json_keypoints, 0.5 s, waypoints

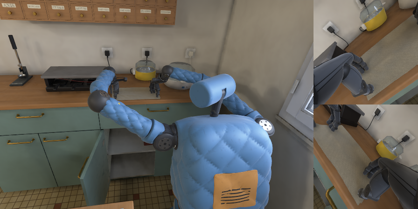R 622 219 900, 2 0 -100, 94 34 1, 44, tips 17 17 123, 26 77 125, 6 77 125, -15 77 121. L 623 481 900, 2 0 -100, -100 3 -2, 45, tips 17 -16 123, 26 -77 125, 6 -78 125, -15 -77 121. Camera -451 408 1462, 84 -16 -51, -16 -99 5
{"right": {"points": [620.1, 219.5, 1019.7, 592.1, 208.5, 899.3, 651.8, 230.3, 900.2], "thumb": [17.0, 16.8, 123.2], "index": [26.3, 77.0, 124.8], "middle": [5.6, 76.7, 124.7], "ring": [-15.3, 77.0, 121.1]}, "left": {"points": [620.3, 480.3, 1019.8, 590.2, 481.8, 899.2, 654.9, 479.6, 900.4], "thumb": [16.7, -15.9, 123.2], "index": [26.3, -76.9, 124.8], "middle": [5.6, -77.5, 125.0], "ring": [-15.3, -77.0, 121.0]}}

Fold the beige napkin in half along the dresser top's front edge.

{"right": {"points": [621.7, 219.9, 1015.3, 593.6, 208.8, 894.9, 653.4, 230.7, 895.7], "thumb": [16.9, 16.7, 124.1], "index": [26.1, 77.1, 124.7], "ring": [-15.2, 76.5, 121.1]}, "left": {"points": [621.8, 480.6, 1016.4, 592.1, 482.1, 895.8, 655.9, 480.0, 897.0], "thumb": [16.7, -16.9, 124.2], "index": [26.4, -76.4, 124.7], "middle": [5.6, -77.0, 124.8], "ring": [-14.9, -76.8, 121.2]}}
